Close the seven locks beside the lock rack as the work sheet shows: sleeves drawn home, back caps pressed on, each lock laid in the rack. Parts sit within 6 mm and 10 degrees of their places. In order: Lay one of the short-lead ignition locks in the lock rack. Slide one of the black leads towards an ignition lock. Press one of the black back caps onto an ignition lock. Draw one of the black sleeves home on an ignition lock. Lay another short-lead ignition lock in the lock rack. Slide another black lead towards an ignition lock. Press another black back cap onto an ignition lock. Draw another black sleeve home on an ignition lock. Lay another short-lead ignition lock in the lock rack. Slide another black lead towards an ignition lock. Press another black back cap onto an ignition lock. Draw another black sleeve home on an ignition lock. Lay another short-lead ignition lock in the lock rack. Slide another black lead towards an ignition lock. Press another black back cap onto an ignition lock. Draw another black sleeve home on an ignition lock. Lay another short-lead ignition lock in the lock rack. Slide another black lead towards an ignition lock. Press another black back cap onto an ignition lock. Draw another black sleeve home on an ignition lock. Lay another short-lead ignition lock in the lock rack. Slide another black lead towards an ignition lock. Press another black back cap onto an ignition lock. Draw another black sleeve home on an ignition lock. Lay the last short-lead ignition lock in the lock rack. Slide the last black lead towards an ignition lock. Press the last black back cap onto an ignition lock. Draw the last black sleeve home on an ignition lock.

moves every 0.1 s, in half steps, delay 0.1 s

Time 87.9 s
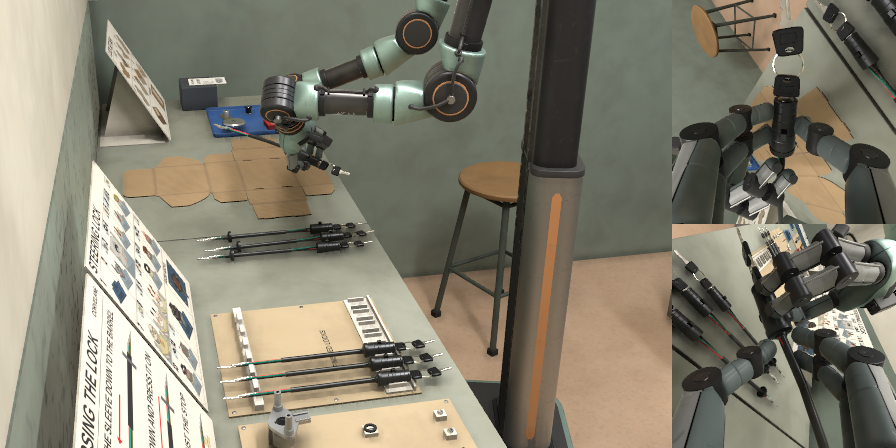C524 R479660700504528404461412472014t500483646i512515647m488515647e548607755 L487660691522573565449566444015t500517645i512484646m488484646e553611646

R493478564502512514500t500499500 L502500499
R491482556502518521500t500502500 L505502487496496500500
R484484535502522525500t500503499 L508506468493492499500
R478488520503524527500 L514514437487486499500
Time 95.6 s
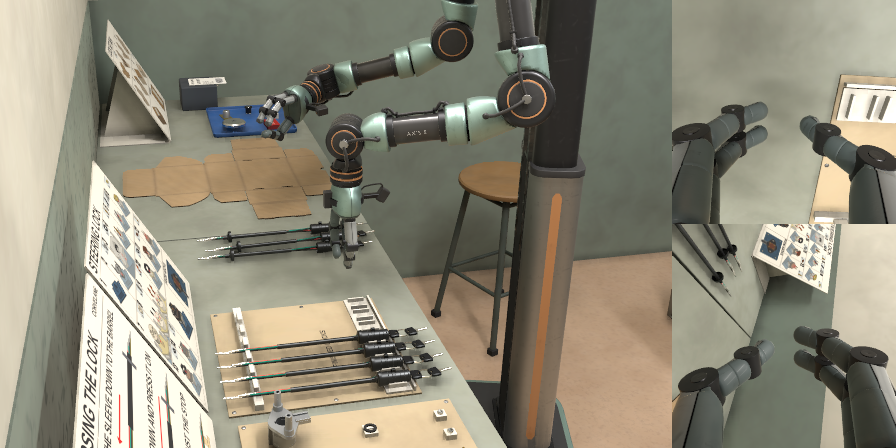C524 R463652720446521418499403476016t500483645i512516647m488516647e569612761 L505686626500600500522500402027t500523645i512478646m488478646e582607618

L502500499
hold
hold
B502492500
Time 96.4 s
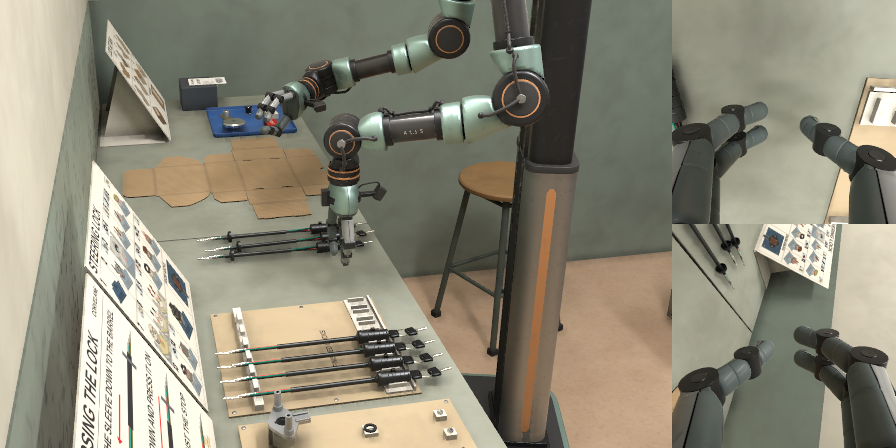C524 R461652728446521418499403475016t500483645i512516647m488516647e567612769 L503687635500600501522501402027t500523645i512478646m488478646e580607627

R499500509 B517443500
B516448501
B512460501
B507475500
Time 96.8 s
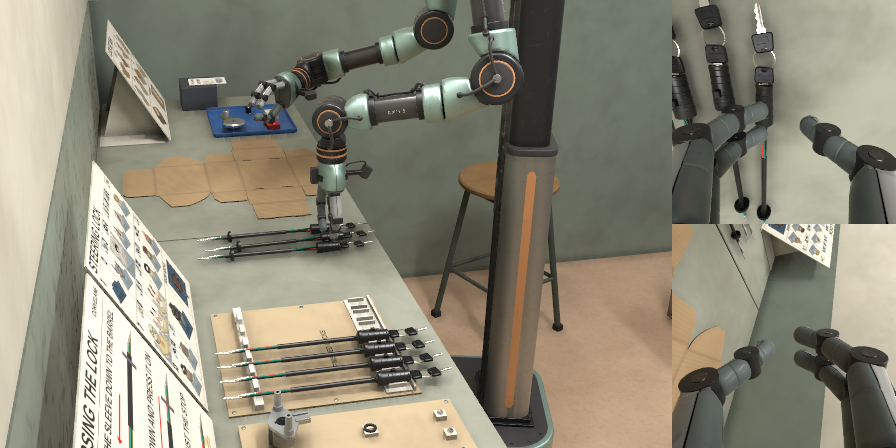C524 R455652754446520418499403476016t500483645i512516647m488516647e562612792 L498686660500600499522499402027t500523645i512478646m488478646e575607650

hold
hold
L503500492
hold
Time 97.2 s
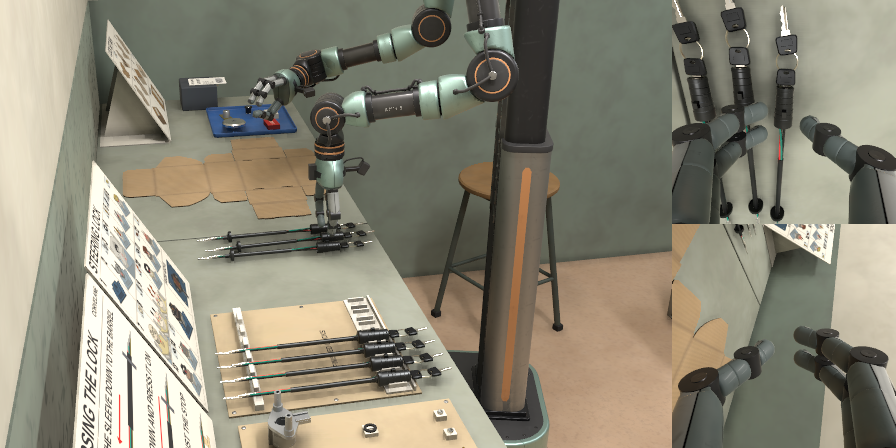C524 R455652756446521418499403476016t500483645i512516647m488516647e561612798 L498686663500600500522500402027t500523645i512478646m488478646e574607656

hold
hold
hold
hold
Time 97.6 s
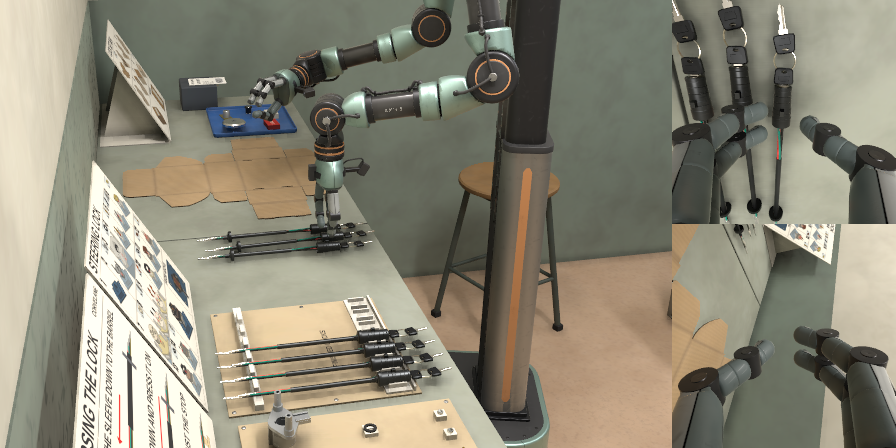C524 R455652757446521418499403476016t500483645i512516647m488516647e560612798 L497686663500600500522500402027t500523645i512478646m488478646e574607656

hold
hold
L502506499
L501516502
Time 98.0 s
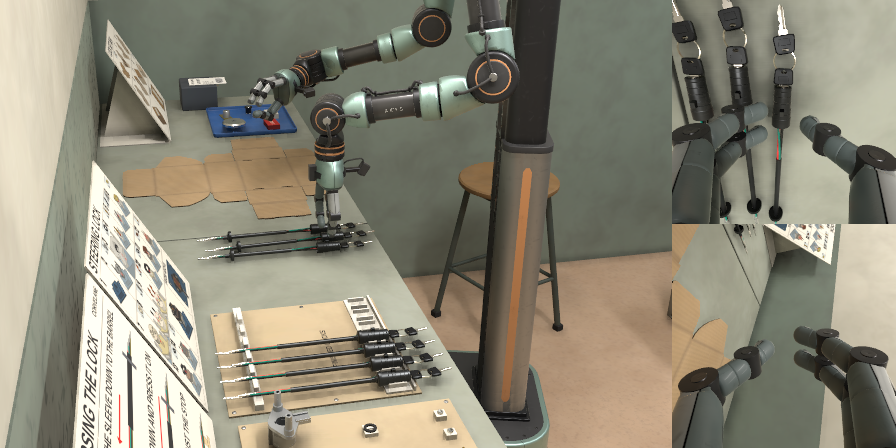C524 R455652756446521418499403476016t500483645i512516647m488516647e560612798 L498686663500600500522500402027t500523645i512478646m488478646e574607656

L502528504
L501534502
L503534501
L504530498
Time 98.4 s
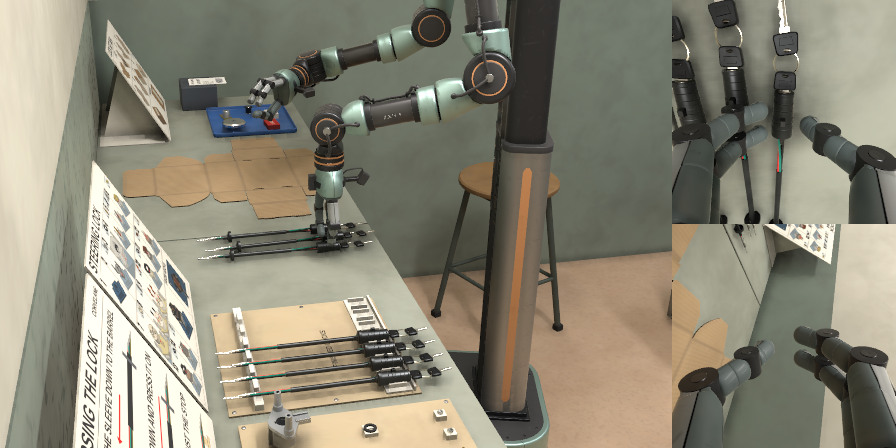C524 R455652756446521418499403476016t500483645i512516647m488516647e560612798 L497692663500600500522500402027t500523645i512478646m488478646e573608658

L503522497
L503512497
hold
L502500499
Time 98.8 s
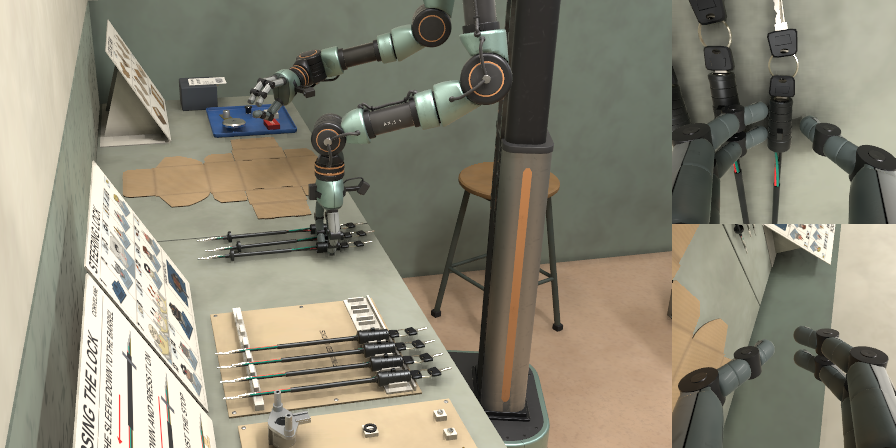C524 R455652756446521418499403476016t500483645i512516647m488516647e560612798 L498697663500600500522500402027t500523645i512478646m488478646e572608659

Lt500497500i500503500m500503500
Lt500489500i500511500m500511500
Lt500496500i500502500m500502500
Lt500494498i500504499m500505499
Lt500487494i500510496m500511496
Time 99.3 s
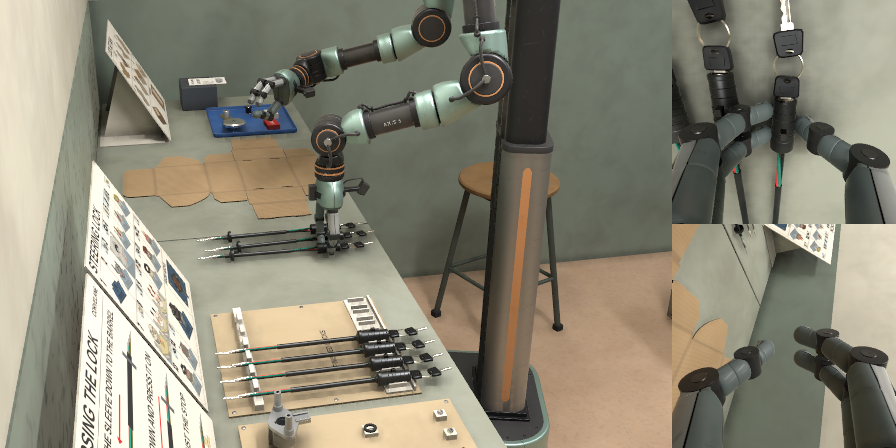C524 R455652756446521418499403476016t500483645i512516647m488516647e560612798 L498697663500600500522500402018t500518646i512483647m488482647e572608659

Lt500479489i500517493m500518493
Lt500479490i500517493
Lt500478490i500518493m500519492
Lt500479490
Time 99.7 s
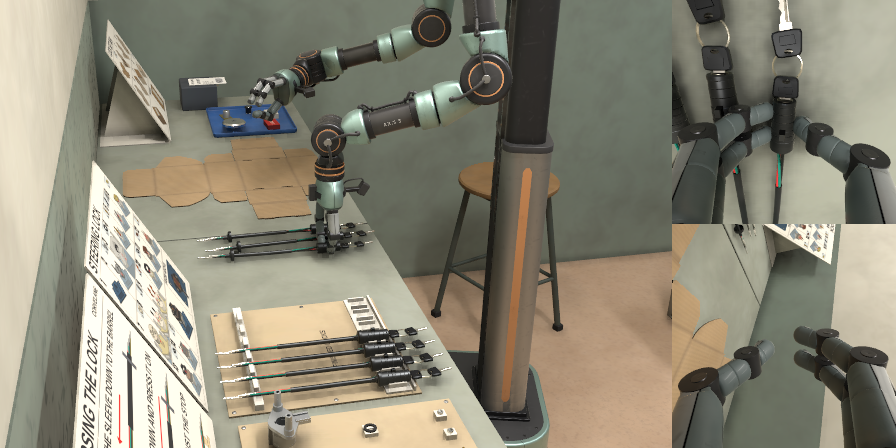C524 R455652756446521418499403476016t500483645i512516647m488516647e560612798 L498697663500600500522500402015t500516644i512483646m488483646e572608659

hold
hold
L503492501504502505500
L502482499507502510500
L503464497512502519500
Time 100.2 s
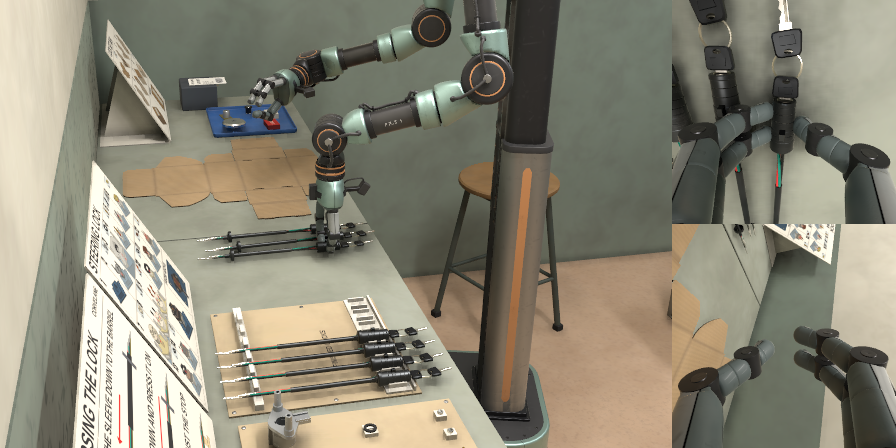C524 R455652756446521418499403476016t500483645i512516647m488516647e560612798 L498696663498600502521502402015t500516644i512483646m488483646e572608658

L503448501520504526500
L500440515524508527500
L493440534527512523500
L478448561526520515500
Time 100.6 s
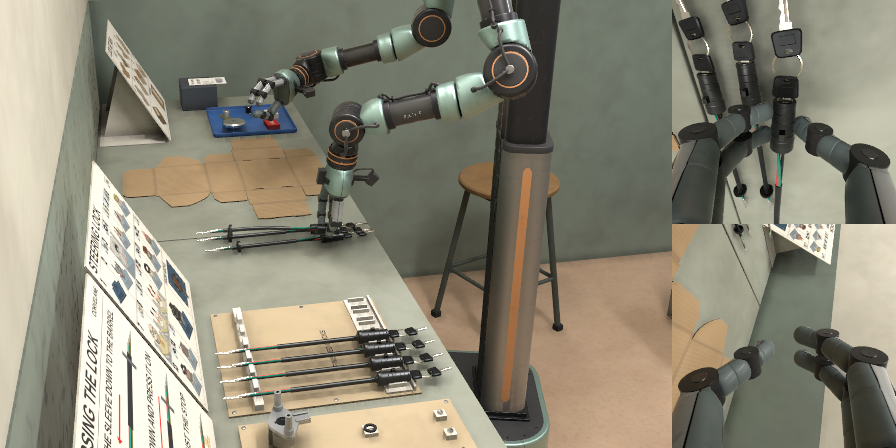C524 R455652756446521418499403476016t500483645i512516647m488516647e560612798 L497686665482597516516519403015t500516644i512483646m488483646e581603648

L469460581523528508500
L466466597522532501500
L468470598521534498500
L469472600520534496500
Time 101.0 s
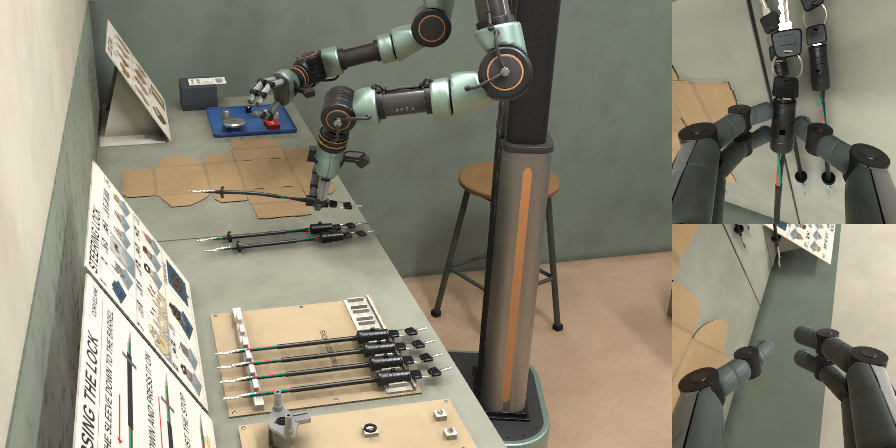C524 R455652756446521418499403476016t500483645i512516647m488516647e560612798 L491678682483592535497535406015t500516644i512483646m488483646e579604650

L471472595520534496500
L474468592521534498500
L476466591521534498500
L479466587520534496500
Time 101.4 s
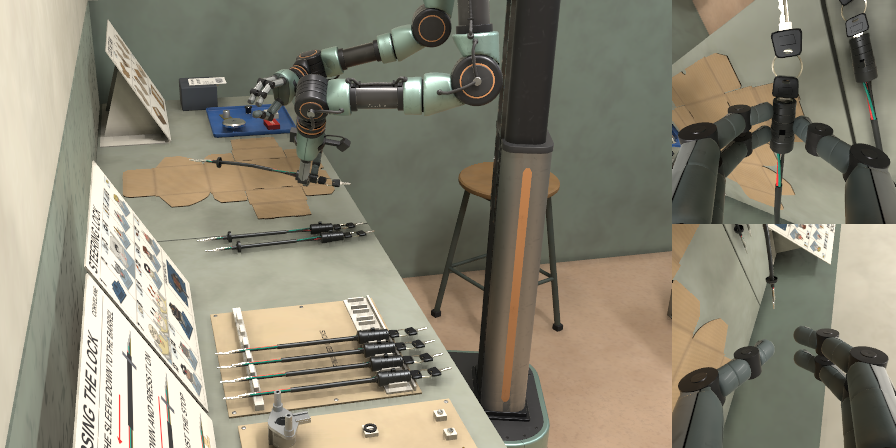C524 R455652756446521418499403476016t500483645i512516647m488516647e560612798 L485672701495587550476547415015t500516644i512483646m488483646e568610663

L478464586520534496500
L478462581521534498500
L482464575519532498500
L486466565516528497500
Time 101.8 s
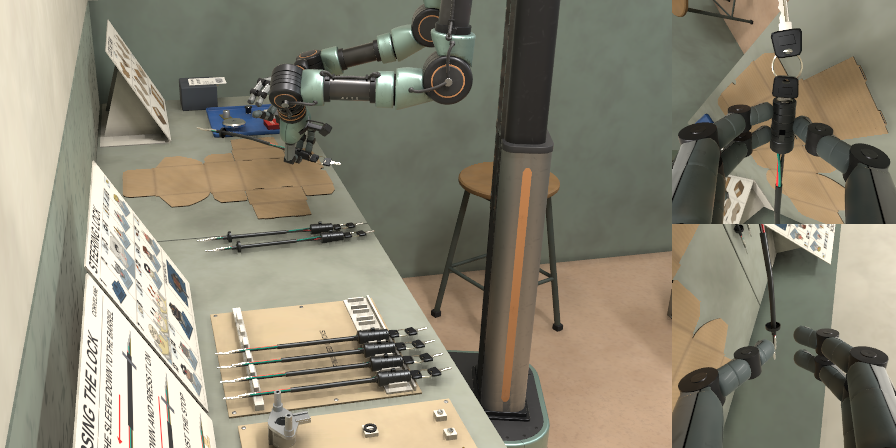C524 R455652756446521418499403476016t500483645i512516647m488516647e561612798 L481665719511579561458559431015t500516644i512483646m488483646e556612675

L490474548513522499500
L494482531508516499500
L497488519506510499500
L501492506
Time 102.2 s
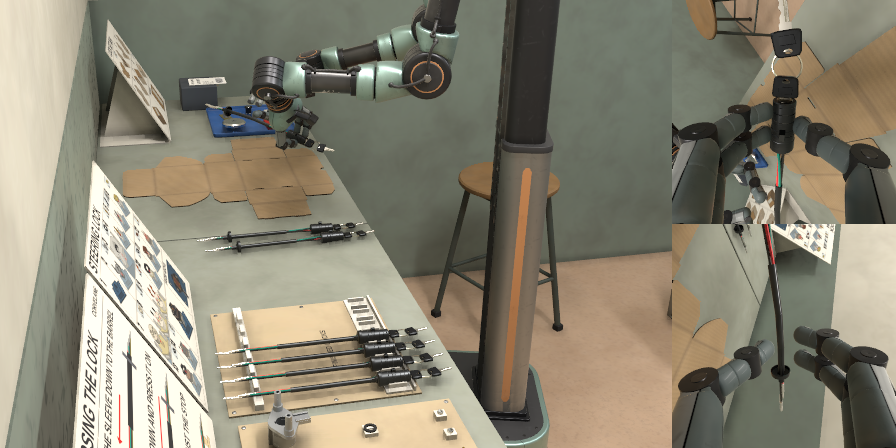C524 R455652756446521418499403476016t500483645i512516647m488516647e561612798 L479660728521573564450565443015t500516644i512483646m488483646e547611683

hold
hold
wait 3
L502500499
hold
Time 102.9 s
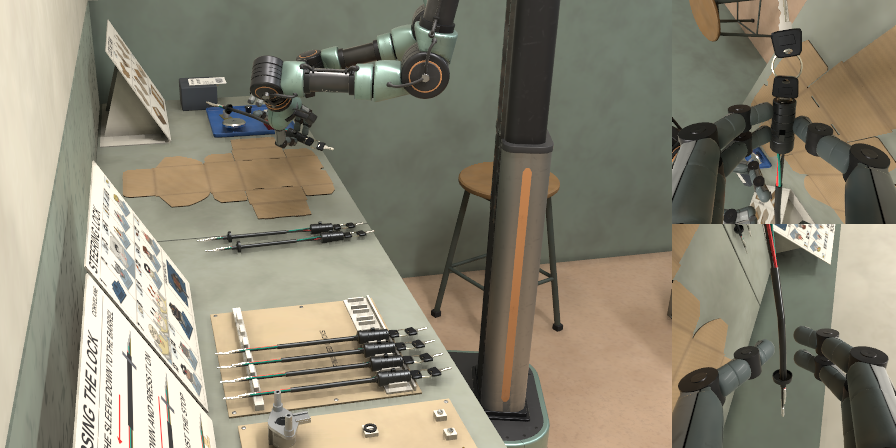C524 R455652756446521418499403476016t500483645i512516647m488516647e561612798 L479660728521573565449565444015t500516644i512483646m488483646e546611683

hold
Lt500480491
hold
hold
R497500493
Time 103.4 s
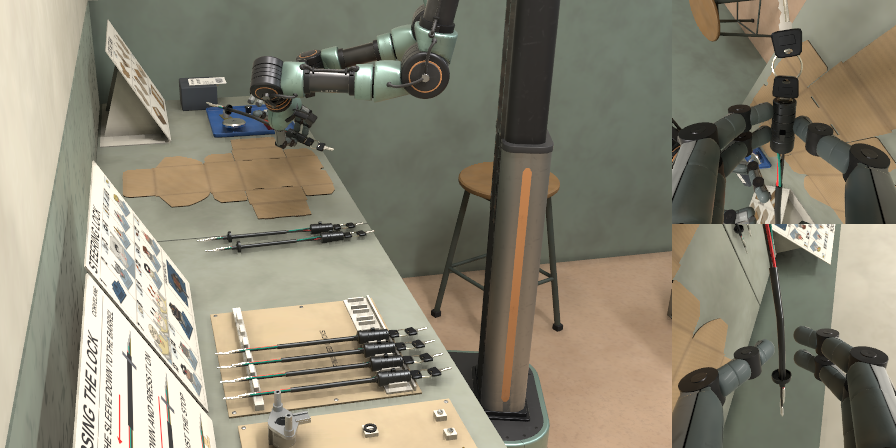C524 R455652756446521418499403476016t500483645i512516647m488516647e561612798 L479660728521573565449565444015t500516644i512484646m488483646e546611683

R492504486499502498500
R485508476
R483508470500502500500
R485504474500502500500
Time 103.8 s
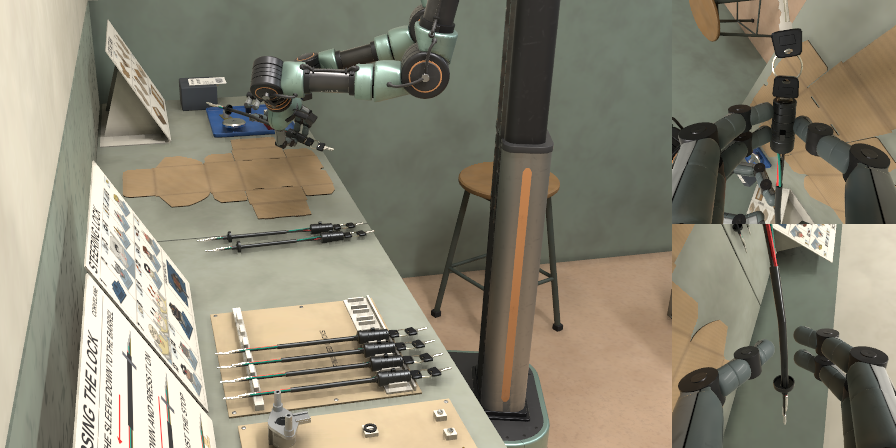C524 R453654753446521419498403476016t500483645i512516647m488516647e559611796 L479660728521573565449565444015t500516644i512484646m488483646e546611683

R492502482
R497500493
hold
hold
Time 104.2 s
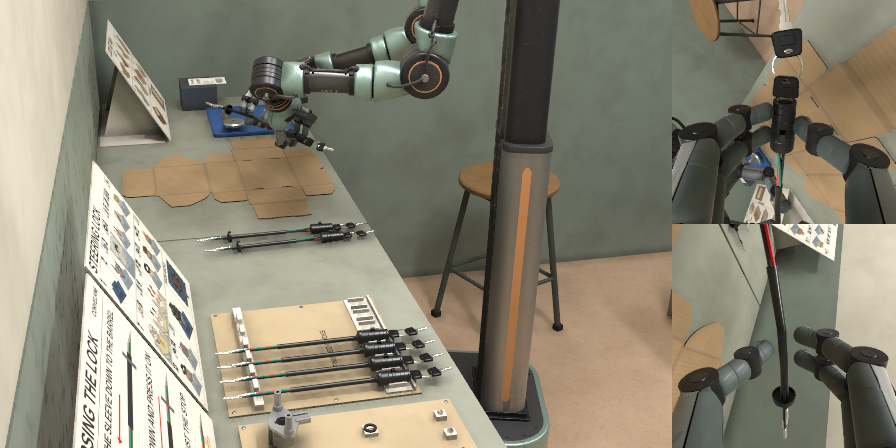C524 R450654750445521419498403476016t500483645i512516647m488516647e556611793 L479660728521573565449565444015t500516644i512484646m488483646e546611683

Rt500504500i500496500m500496500
Ri500495500m500495500
Rt500504500i500495500m500495500
Rt500504500i500495500m500495500
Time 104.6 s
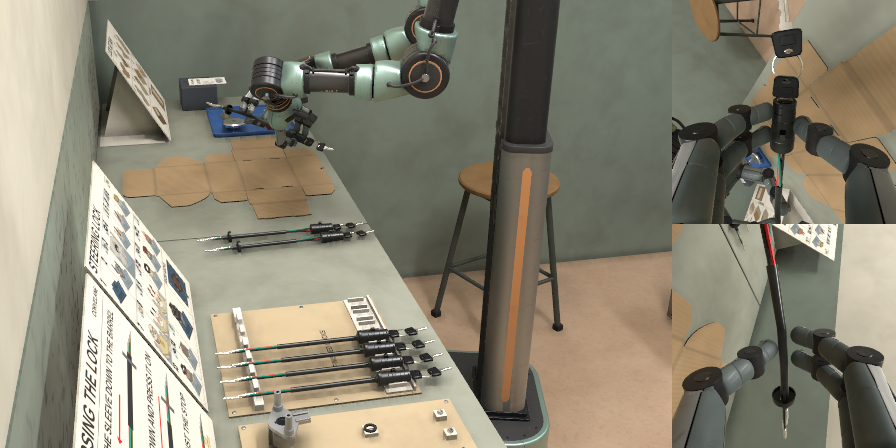C524 R450654750445521419498403476009t500486645i512513647m488513647e556611793 L479660728521573565449565444015t500516644i512484646m488483646e546611683

Rt500504500i500495500m500495500
Rt500499500i500495500m500494500
Rt500502499i500498499m500498499
Rt500507497i500496498m500496498
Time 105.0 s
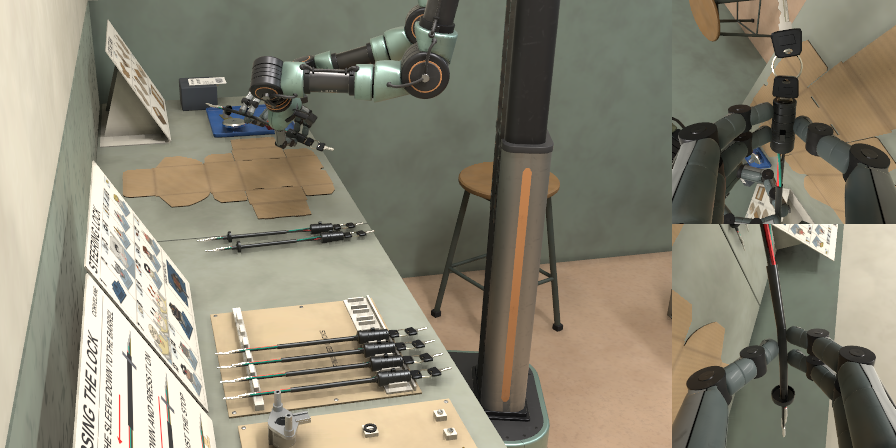C524 R450654750445521419498403476005t500486646i512509647m488509648e556611793 L479660728521573565449565444015t500516644i512484646m488484646e546611683

Rt500512495i500495497m500495497
Ri500494497m500494497
R504498498i500493497m500492497
R511500495
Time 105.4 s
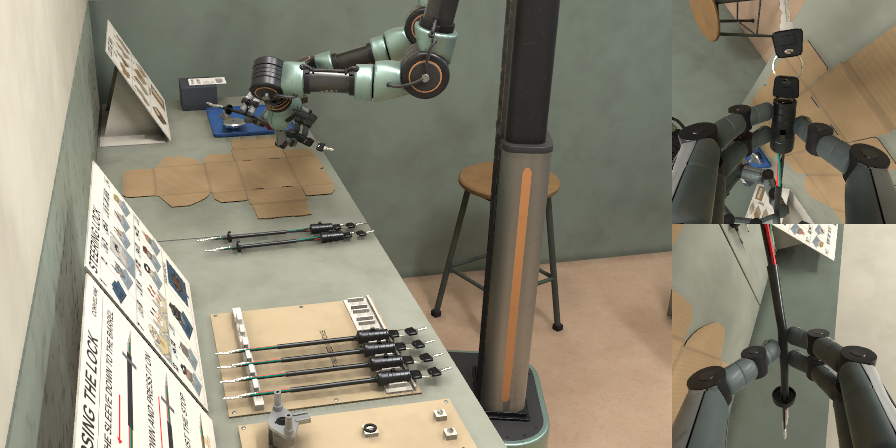C524 R450654750445521419498403476003t500489645i512509646m488509647e556611793 L479660728521573565449565444015t500516644i512484646m488483646e546611683

R518502490
R530504483 L500498500
R536506478 Lm500519491
R539508475
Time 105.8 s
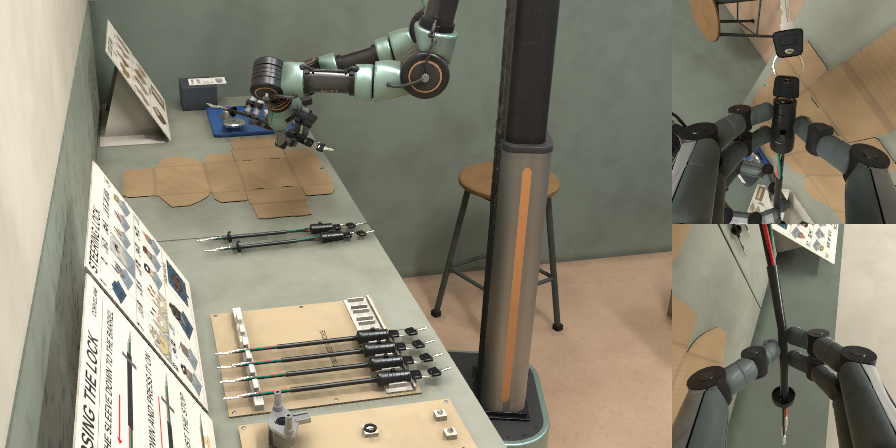C524 R454655748445521419498403476003t500489645i512509646m488509647e559611792 L479660728522573565449565444015t500516644i512484646m488483646e546611683

R538506477
R530504483
R521502489t500507497i500495498m500494497
Rt500502499i500498499m500498499
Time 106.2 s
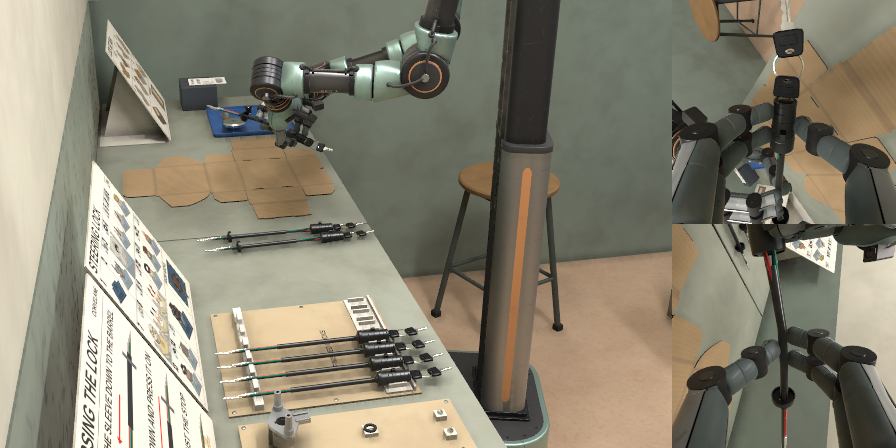C524 R460657744445521419498403476003t500489645i512509646m488509647e565611788 L479660728522573565449565444015t500516644i512484646m488484646e545611683

R506500498t500499500i500501500m500501500
Rt500498500i500502500m500502500
Rt500497500i500503500m500503500
Ri500503500m500503500
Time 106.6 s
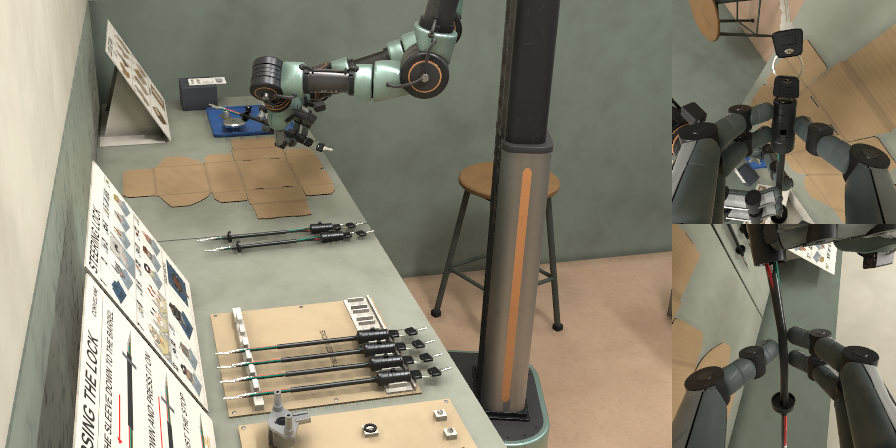C524 R461657743445521419498403476007t500487645i512511647m488511647e566611788 L479660728521573565449565444015t500516644i512484646m488484646e545611683

Rm500504500
Ri500502500
hold
hold
